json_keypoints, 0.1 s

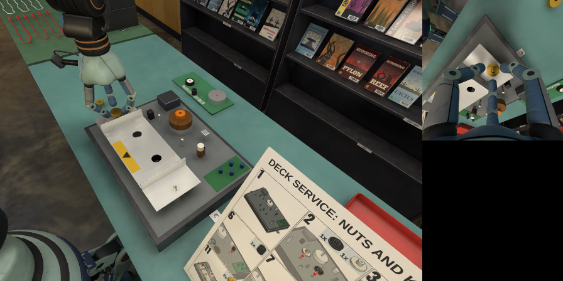R 278 175 919, 0 0 -100, 98 22 0, 32, tips 0 -24 147, 21 12 146, -21 12 147. Base. Camera 138 -286 1295, 49 45 -75, 72 -69 6
{"arm": {"points": [278.7, 175.0, 1038.6, 253.0, 169.3, 918.7, 303.6, 180.6, 918.5], "thumb": [0.0, -23.9, 146.5], "index": [20.9, 11.6, 146.3], "middle": [-20.8, 11.9, 146.6]}, "base": [0.0, 0.0, 0.000]}

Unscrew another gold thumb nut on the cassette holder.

{"arm": {"points": [278.0, 175.7, 1034.6, 252.3, 171.1, 914.7, 302.9, 180.3, 914.5], "thumb": [0.0, -24.5, 146.6], "index": [20.2, 11.6, 146.2], "middle": [-20.9, 12.0, 146.5]}}
